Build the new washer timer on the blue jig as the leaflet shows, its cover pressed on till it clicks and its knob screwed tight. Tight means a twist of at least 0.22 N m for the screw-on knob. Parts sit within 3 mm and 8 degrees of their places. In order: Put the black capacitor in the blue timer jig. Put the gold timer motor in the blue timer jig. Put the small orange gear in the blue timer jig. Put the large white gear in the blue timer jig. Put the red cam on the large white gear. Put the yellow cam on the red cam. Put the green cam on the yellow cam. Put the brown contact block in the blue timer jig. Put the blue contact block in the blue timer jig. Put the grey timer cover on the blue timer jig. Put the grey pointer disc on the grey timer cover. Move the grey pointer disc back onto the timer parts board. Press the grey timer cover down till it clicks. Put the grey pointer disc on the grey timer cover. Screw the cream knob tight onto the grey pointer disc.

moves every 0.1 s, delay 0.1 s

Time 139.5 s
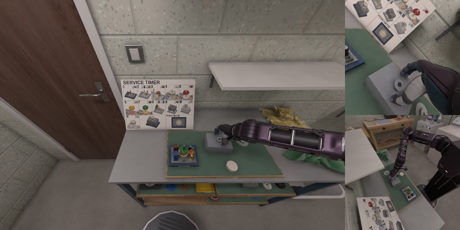C543 R558622334500600500484500599053t513507605i520571605m505573605r491534555l482532550e604548267

Rt500501500m500496500r500500501l500500501
Rt500503500i500498500m500498500
Rt500499500i500499500m500498500
Rt500504500i500495500m500495500
Rt500504500
Ri500495500m500495500
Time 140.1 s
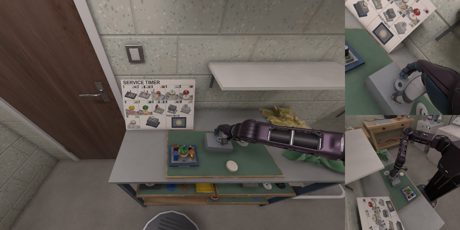C543 R558622334500600500484500599044t513512605i519568605m505569605r491534556l482533550e603548268

Rt500504500i500495500m500495500
Rt500504500i500495500m500495500
Rt500504500i500495500m500495500
Rt500504500i500495500m500495500
Rt500505500i500495500m500495500
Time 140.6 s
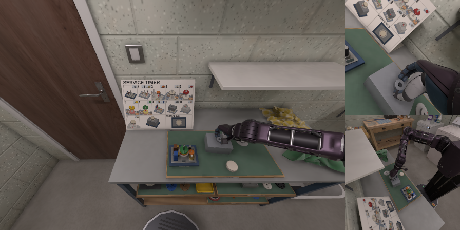C543 R558622334500600500484500599028t513519605i519559605m505560605r491534556l482533550e604548268

Rt500505500i500495500m500495500
R499500500t500500499i500495500m500498500
Rt501512497i500495498m500495498r500500499l500500499
Rt502525491i499490496m500490495r500500497l500500498
Rt504534486i498486494m499486493l501500498
Rl501500498
